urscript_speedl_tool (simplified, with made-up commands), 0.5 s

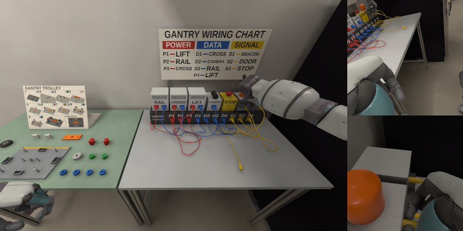R 486 465 701, -12 89 45, 97 20 -15, 0, tips 23 43 131, 27 72 133, 9 54 85. L -409 458 96, 14 97 -22, -86 1 -51, 12, tips 24 -35 133, 26 -81 136, 9 -54 93. Base. Head 0 37. Camera 602, 0 60 80, 100 0 0

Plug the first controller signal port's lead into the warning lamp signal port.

right: speedl(in_tool([0.000, 0.000, 0.000, 0.00, 0.00, 0.00]), a=5)
right: rq_move(239)
right: set_thumb([-0.001, -0.005, 0.003])
right: set_index([-0.003, 0.013, 0.002])
right: set_middle([0.000, 0.000, 0.010])
left: speedl(in_tool([0.000, 0.000, 0.000, 0.00, 0.00, 0.00]), a=5)
left: rq_move(229)
left: set_thumb([0.000, 0.000, 0.000])
left: set_index([0.000, 0.000, 0.000])
left: set_middle([0.000, 0.000, 0.000])
set_base([0.000, 0.000, -0.002])
set_head([0.00, 0.00])
